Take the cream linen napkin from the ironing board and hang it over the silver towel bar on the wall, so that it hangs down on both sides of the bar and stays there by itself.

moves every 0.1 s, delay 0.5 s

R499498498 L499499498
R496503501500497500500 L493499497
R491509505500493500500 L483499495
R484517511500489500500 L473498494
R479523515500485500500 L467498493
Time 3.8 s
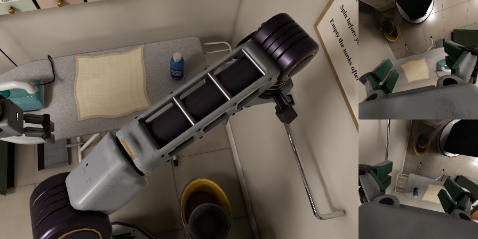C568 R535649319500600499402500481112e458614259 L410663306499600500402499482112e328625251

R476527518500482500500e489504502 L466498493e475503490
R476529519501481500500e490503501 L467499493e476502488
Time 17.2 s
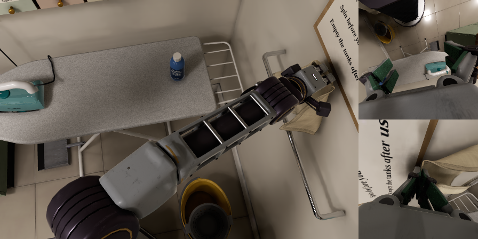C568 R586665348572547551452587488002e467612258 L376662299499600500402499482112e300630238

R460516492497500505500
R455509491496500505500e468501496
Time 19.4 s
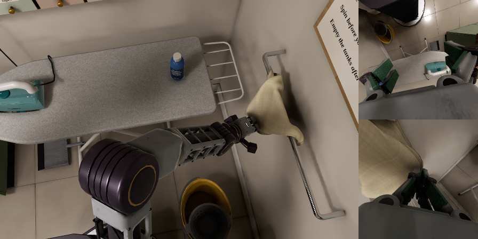C568 R561740343560567543436573476002e473624277 L376662299499600500402499482112e300630238

hold
hold
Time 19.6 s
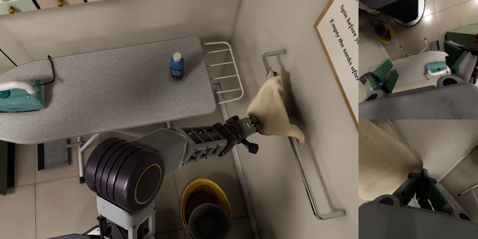C568 R562741343560567543436573476002e475625278 L376662299499600500402499482112e300630238

R499498498
hold
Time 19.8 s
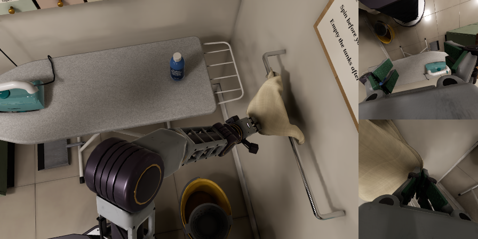C568 R562741343560567543436573476002e476625278 L376662299499600500402499482112e300630238

hold
hold
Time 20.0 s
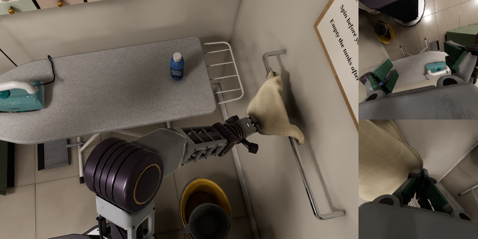C568 R562741343560567543436573476002e475625278 L376662299499600500402499482112e300630238

R499498499500500500538
hold
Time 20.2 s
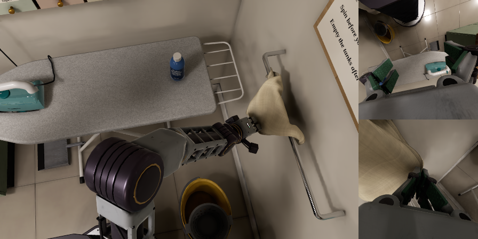C568 R562741343560567543436573476002e475625278 L376662299499600500402499482112e300630238

hold
hold
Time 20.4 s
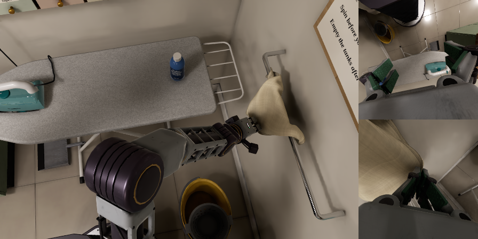C568 R562741343560567543436573476002e475625278 L376662299499600500402499482112e300630238

hold
hold
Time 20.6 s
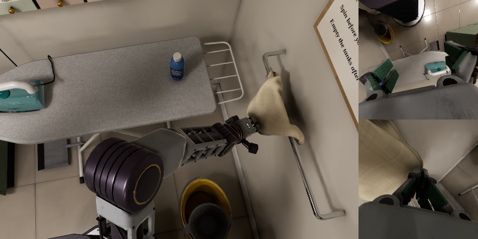C568 R561741343560567543436573476002e475625278 L376662299499600500402499482112e300630238

R494495496500500500510
R486490492
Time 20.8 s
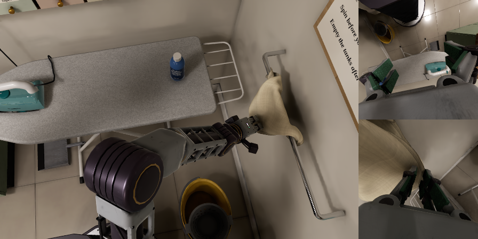C568 R561741343560567543436573476026e475625278 L376662299499600500402499482112e300630238

R476485487500500500524
R468481483
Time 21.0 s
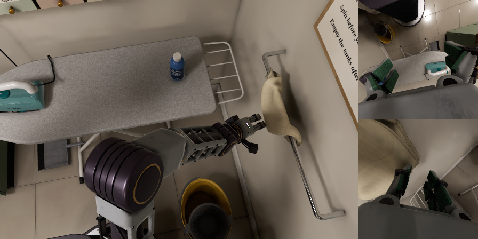C568 R561741343560567543436573476040e475625278 L376662299499600500402499482112e300630238

R467480483500500500521
R470481485
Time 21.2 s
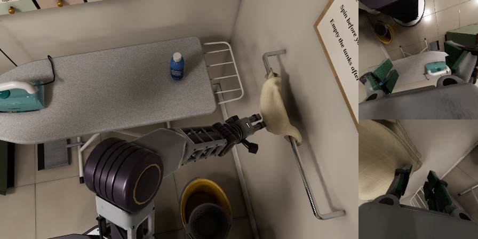C568 R561741343560567543436573476040e475625278 L376662299499600500402499482112e300630238

R477485488500500500509
R483489491
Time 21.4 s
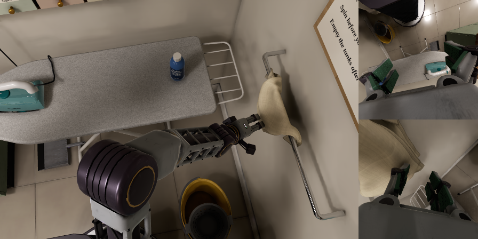C568 R558739341560567543436573476053e473624276 L376662299499600500402499482112e300630238

R490494494
R496497497
